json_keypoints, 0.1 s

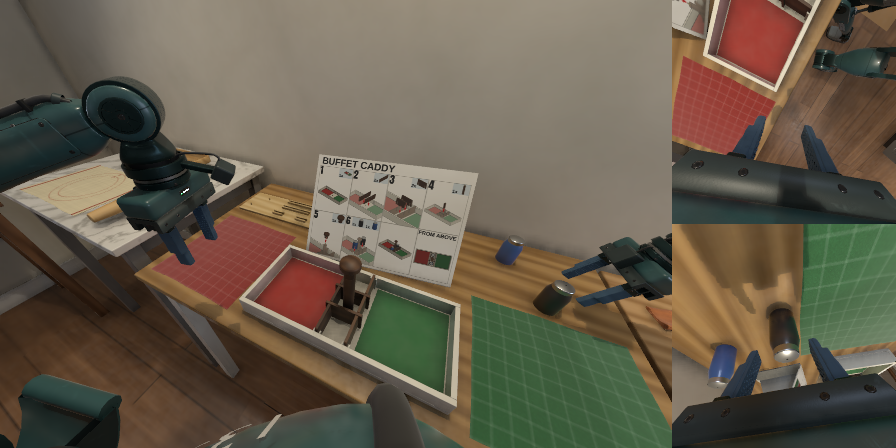R 521 -446 92, 8 49 -87, -99 16 0, 67. L 344 302 242, 0 0 -100, -100 0 0, 51. Base. Camera 114 17 503, 78 16 -61, 20 -98 0
{"right": {"points": [511.8, -505.5, 196.1, 564.3, -452.9, 92.3, 478.2, -439.3, 92.2]}, "left": {"points": [343.1, 302.4, 361.7, 308.3, 302.4, 241.5, 379.1, 302.2, 241.9]}, "base": [0.0, 0.0, 0.000]}

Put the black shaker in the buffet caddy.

{"right": {"points": [513.7, -494.9, 179.1, 570.0, -442.9, 75.3, 476.4, -428.1, 75.2]}, "left": {"points": [343.4, 302.6, 361.7, 308.4, 302.7, 241.6, 379.2, 302.4, 241.8]}, "base": [0.1, 0.1, 0.000]}
